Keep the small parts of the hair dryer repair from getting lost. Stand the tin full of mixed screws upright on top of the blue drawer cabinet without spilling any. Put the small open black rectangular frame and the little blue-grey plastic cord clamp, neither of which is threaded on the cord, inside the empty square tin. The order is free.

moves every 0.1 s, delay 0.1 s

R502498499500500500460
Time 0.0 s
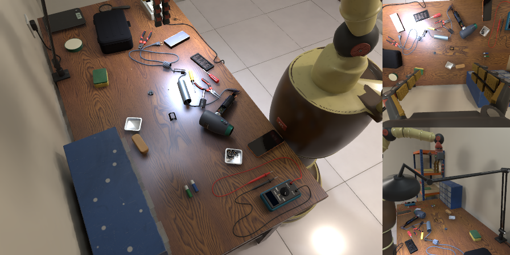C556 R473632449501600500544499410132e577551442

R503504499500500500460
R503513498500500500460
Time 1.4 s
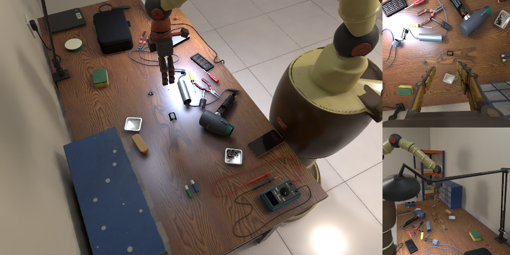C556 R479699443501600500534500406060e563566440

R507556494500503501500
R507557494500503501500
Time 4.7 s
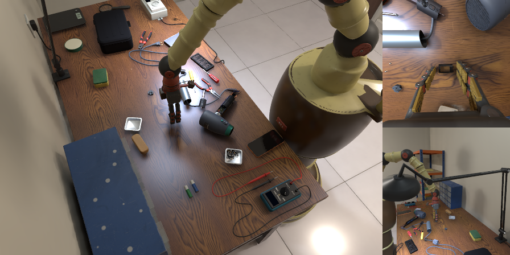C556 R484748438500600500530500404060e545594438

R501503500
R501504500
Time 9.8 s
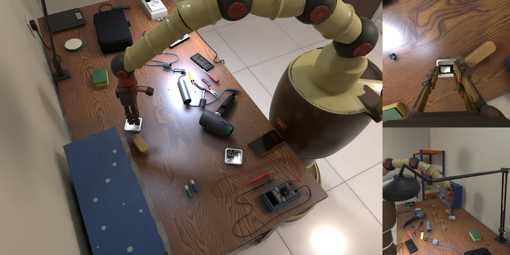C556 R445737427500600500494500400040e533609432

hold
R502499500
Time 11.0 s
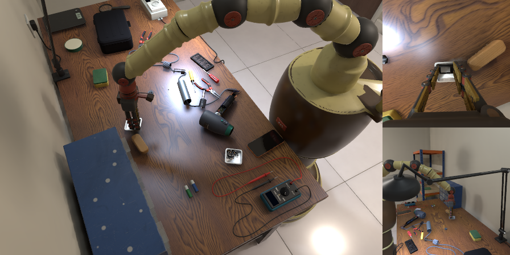C556 R445745427500600500493500400040e531615431

R502498500500500500509
hold
hold
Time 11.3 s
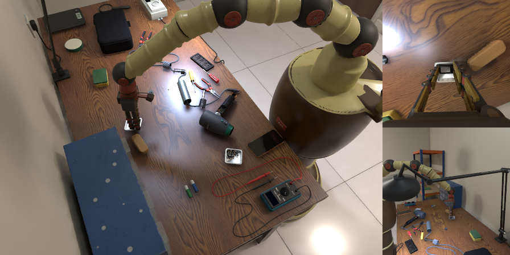C556 R445745427500600500493500400042e531615432

hold
hold
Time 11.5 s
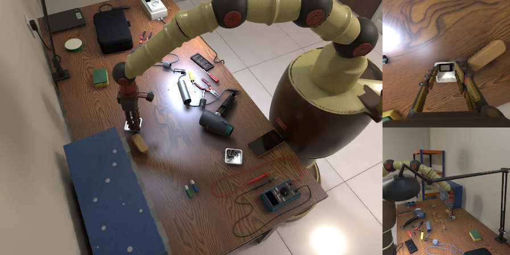C556 R445745427500600500493500400049e531615432

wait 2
R501488500
R502477502500499500500
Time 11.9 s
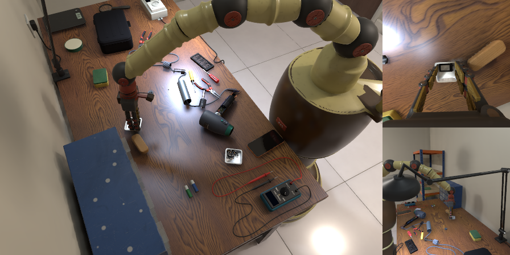C556 R445745427500600500493500400049e532614432

R503463510500495501500
R507457520500489500500
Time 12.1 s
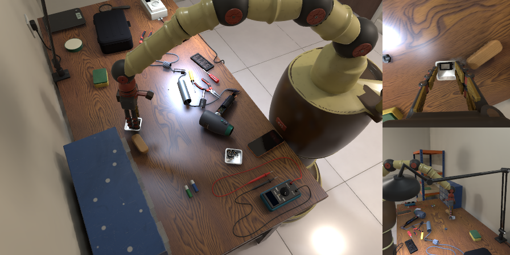C556 R445739427500600500494500400049e533608433

R510460536500482500500
R513471550500478499500
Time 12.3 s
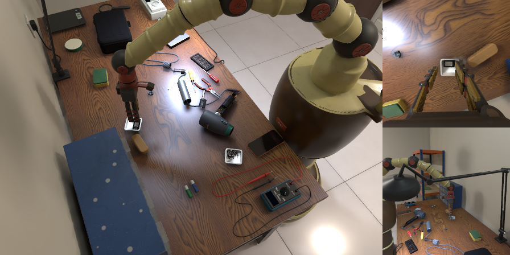C556 R446730433499600500505500400049e536601437

R515486559500476499500
R515498560501476500500
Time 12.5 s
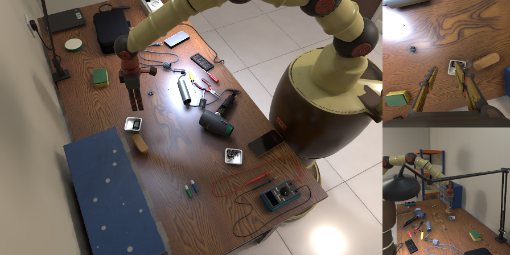C556 R449725445500600499522499402049e538597444

R515512556501479500500
R513521548501483500500
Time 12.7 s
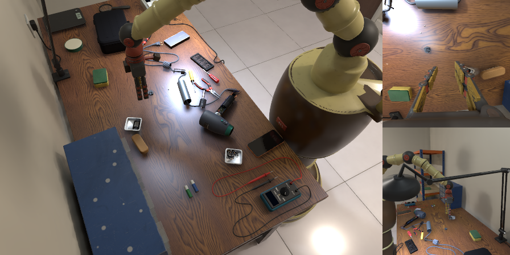C556 R452726458499600499539499408049e539597450

R510526536501490499500
R507527523501496500500
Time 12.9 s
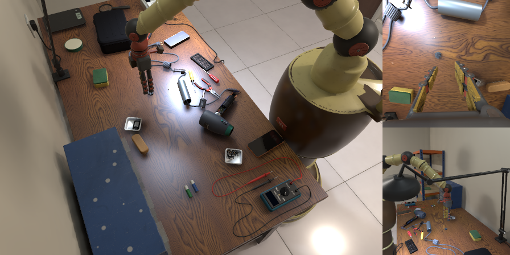C556 R455732468500600499549499413049e538601455

R504521512
R504514506
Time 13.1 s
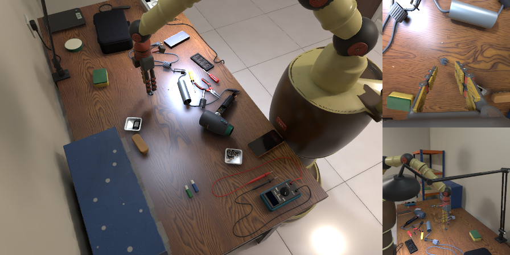C556 R456738472500600499551499414049e537604457

R502506503
hold
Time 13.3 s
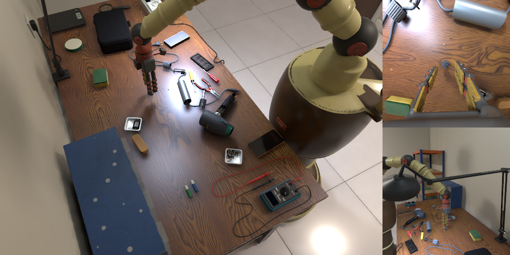C556 R456741473500600499550499414049e537606457

hold
hold
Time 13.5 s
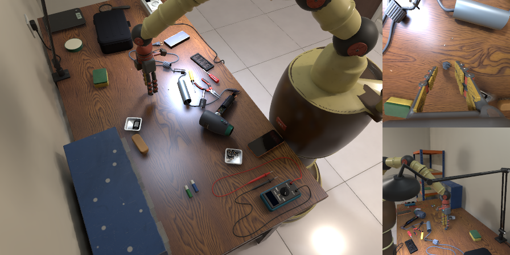C556 R456741473500600499550500414049e537606457

R502499499
hold
R501503500
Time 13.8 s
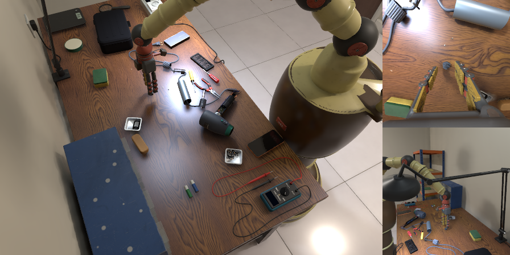C556 R456741473500600500550500414049e537606457

R500511500500502500500
R500517500500503500500
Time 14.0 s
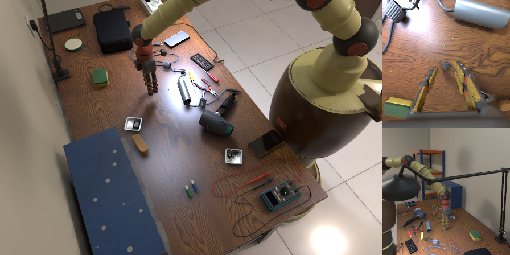C556 R456743473500600500550500413049e536608457

R500515499500502500500
R501509499
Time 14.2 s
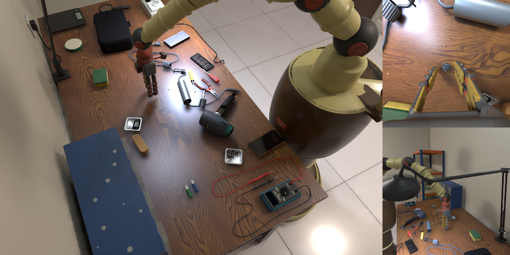C556 R456747473500600499548499412049e535611457

hold
R501499500
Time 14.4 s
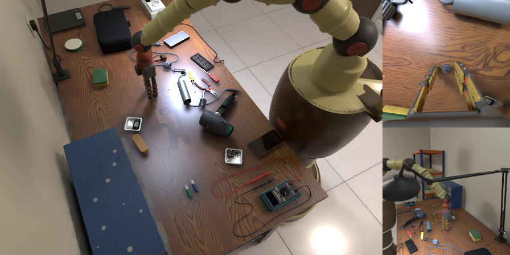C556 R456749473500600499548499412049e535612457

hold
hold
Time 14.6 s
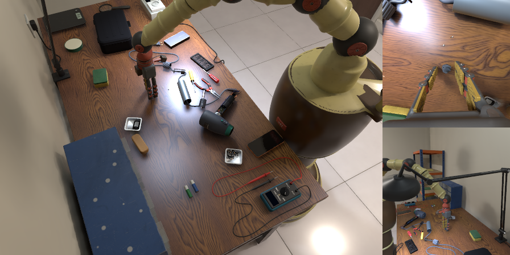C556 R456749473500600499548499412049e535612457

hold
hold
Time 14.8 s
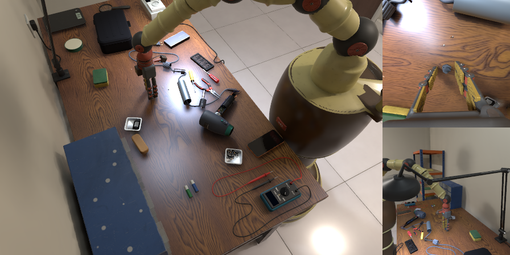C556 R456749473500600499548499412049e535612457

R502498500500500500469
hold
hold
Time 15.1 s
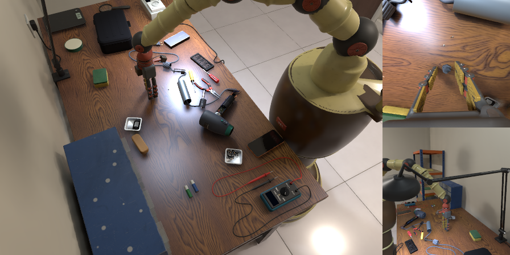C556 R456749473500600499548499412048e535612458

hold
hold
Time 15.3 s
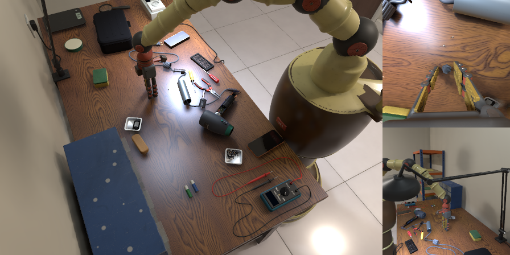C556 R456749473500600499548499412035e535612458

hold
hold
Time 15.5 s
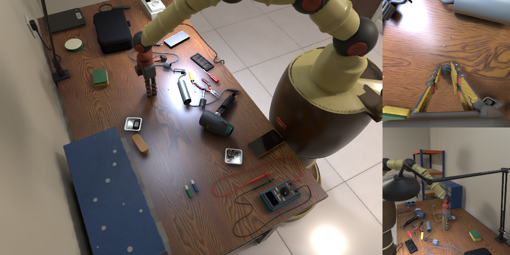C556 R456749473500600499548499412026e535612458

hold
hold
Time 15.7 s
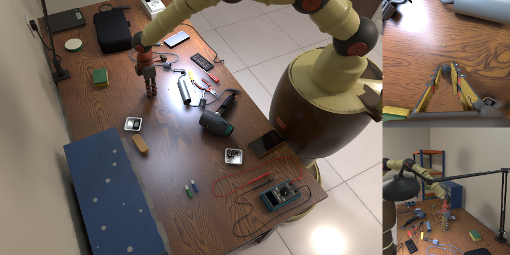C556 R456749473500600499548499412026e535612458

R501498499500500501490
hold
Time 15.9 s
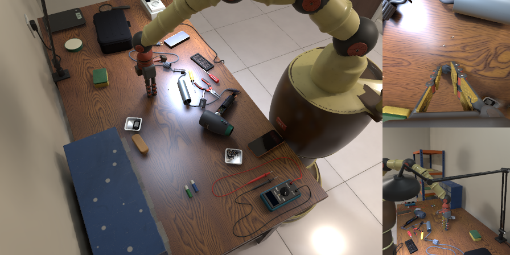C556 R456749473500600499548500412026e535612457

hold
hold
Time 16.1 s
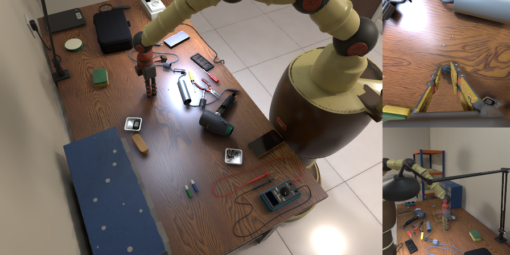C556 R456749473500600499548500412026e535612457

hold
hold
R501489500
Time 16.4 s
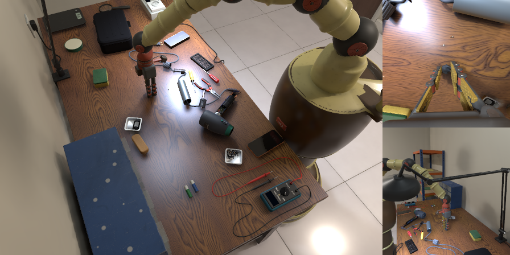C556 R456749473500600499548500412026e535612457

R501479499
R499467495
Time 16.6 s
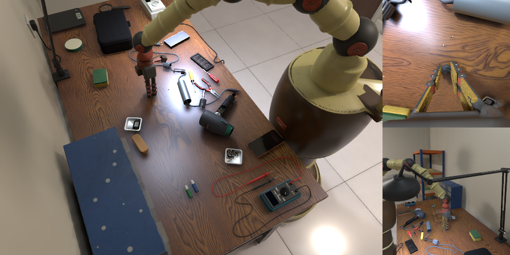C556 R455747473499600499548500412026e536609457

R498461489500501499500
R493456479
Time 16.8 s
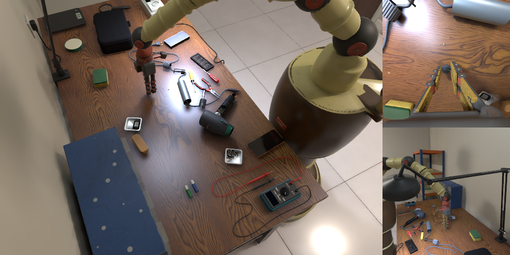C556 R455740472499600499548500412026e538604456

R489459468500501499500
R484470457500502500500
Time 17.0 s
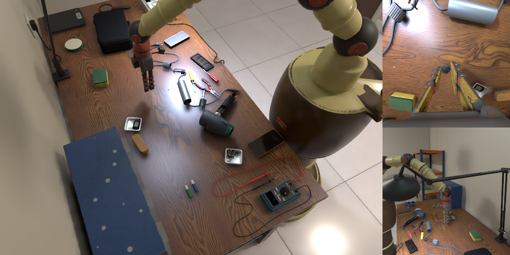C556 R453731467500600500547500412026e538599452

R482483451
R481495448500501500500
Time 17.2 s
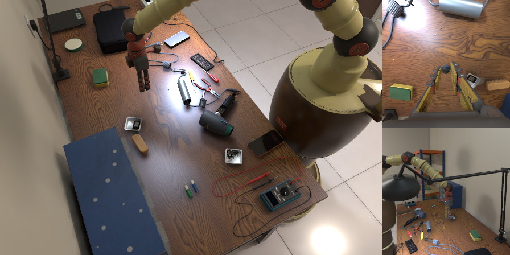C556 R449725457500600500545500411026e537600446

R481501448500501500500
R483509452
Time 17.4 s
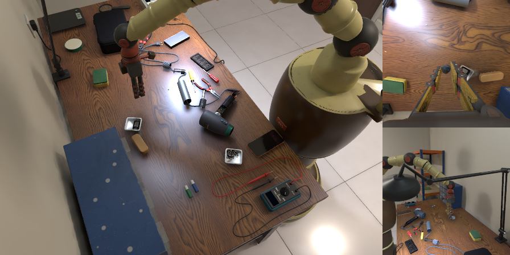C556 R445725446500600500545500411026e535603440

R485514459499501501500
R490519469
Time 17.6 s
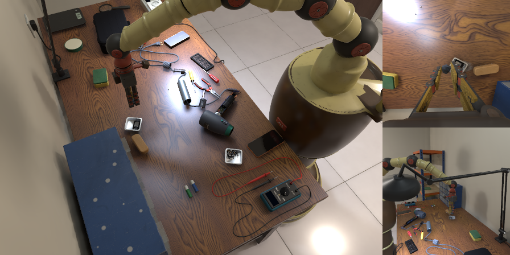C556 R441728435501600501544500410026e532609435

R494519479
R497515488
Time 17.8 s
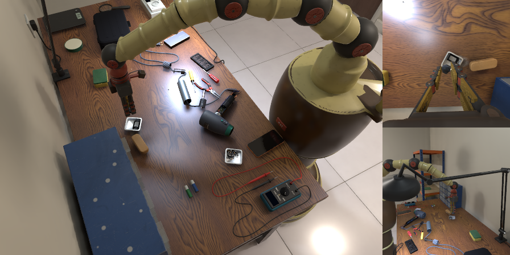C556 R438733429501600500544500410026e531614433

R499510494
R501505497
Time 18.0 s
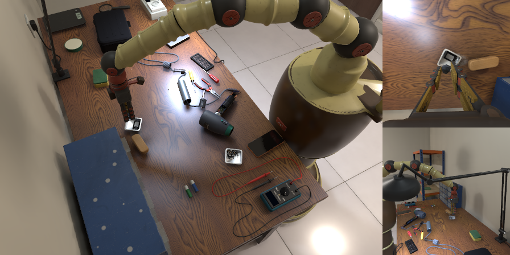C556 R437736427500600500544500410026e530616432

hold
hold
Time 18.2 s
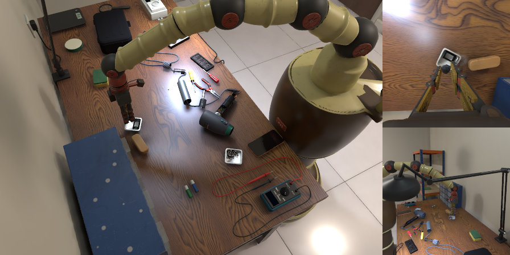C556 R437737427500600500544500410026e530616432

R501498500
hold
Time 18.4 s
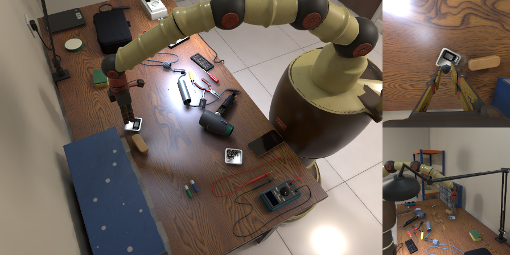C556 R437737427500600500544500410026e530617432

hold
R502503500
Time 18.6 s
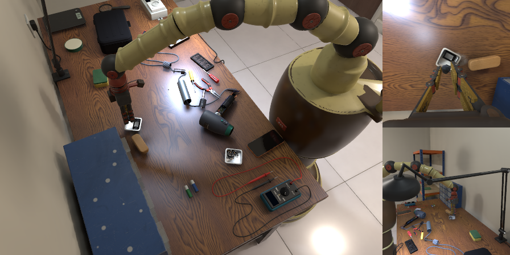C556 R437738427500600500544500410026e530617432

R502509500
R502514500
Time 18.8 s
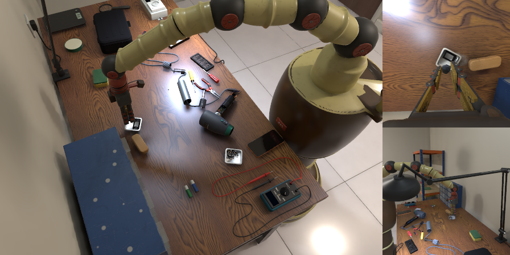C556 R437740427500600500544500410026e529618432

R501513500
R501510499
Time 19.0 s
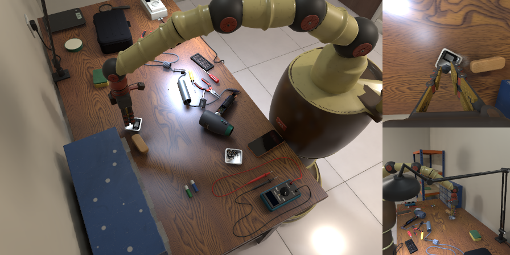C556 R437743427500600500544500410026e529621432

R502506499
hold
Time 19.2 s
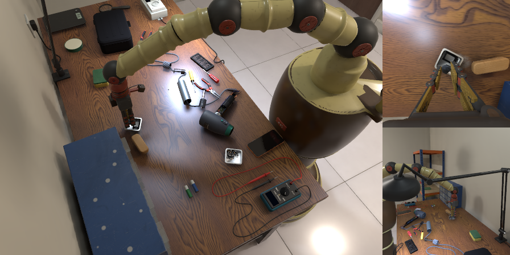C556 R437745427500600500544500410026e528622432

R502499500
hold
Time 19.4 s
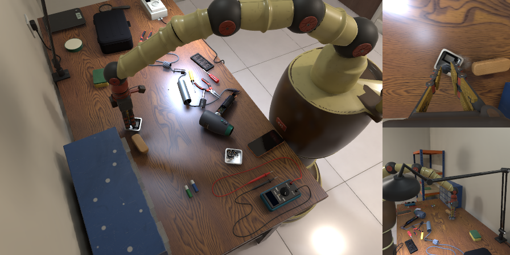C556 R437745427500600500544500410026e528622432

hold
R501498500500500500515
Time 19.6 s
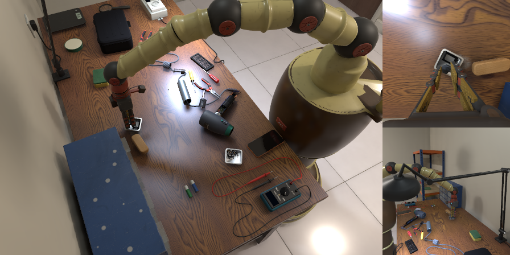C556 R437745427500600500544500410026e528622432

R502498500500500500509
hold
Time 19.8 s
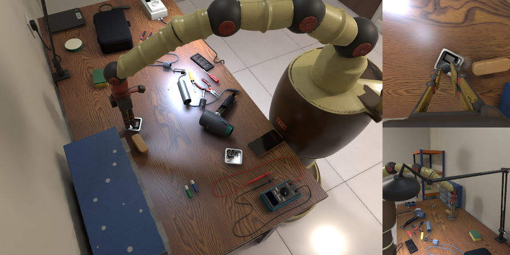C556 R437746427500600500544500410026e528622432

hold
hold
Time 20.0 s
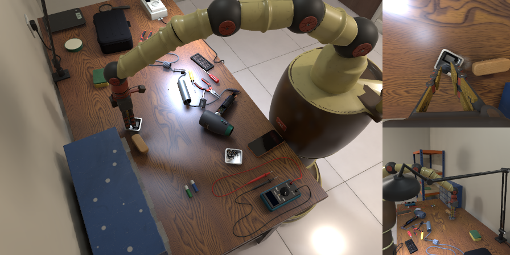C556 R437745427500600500544500410027e528622432

hold
hold
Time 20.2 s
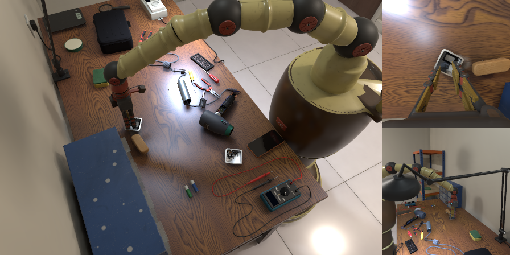C556 R437745427500600500544500410035e528622432

hold
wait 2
R505489500500500500540
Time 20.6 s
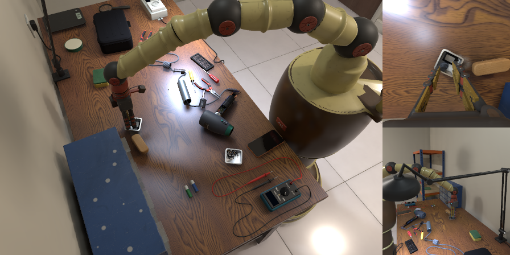C556 R437746427500600500544500410035e528622432

R509479501500500500540
R518468502500501501540
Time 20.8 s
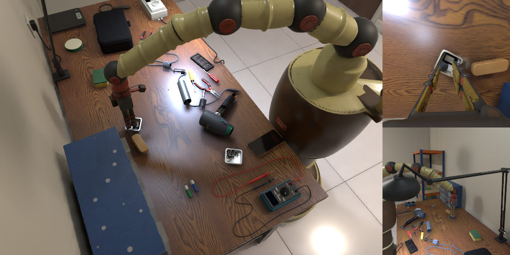C556 R439742427500600500544500410035e530618432

R528463501500502501540
R540463499500503501540
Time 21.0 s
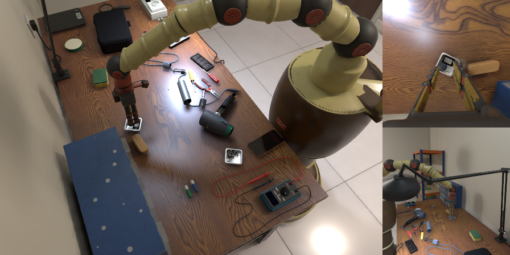C556 R444734428499600499543500409047e534607432

R550469497499505500540
R557479495499508500532
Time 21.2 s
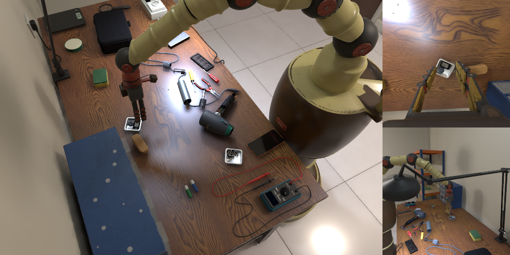C556 R455728427498600499539500408065e541595432

R559487494499509501500
R561494492499509501500
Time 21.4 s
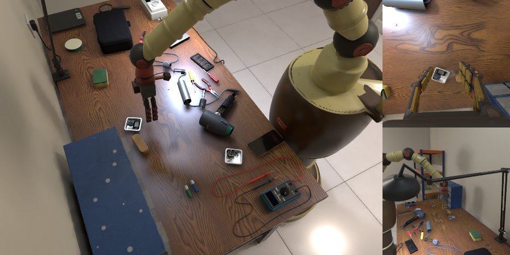C556 R467725426496600499533500406082e548585432

R561496491499510501500
R561498491499511501500
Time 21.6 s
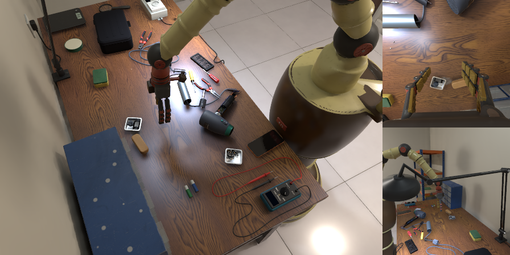C556 R480725424494600498526500403088e556578431

R560498491499511501500
R560499490500511501500
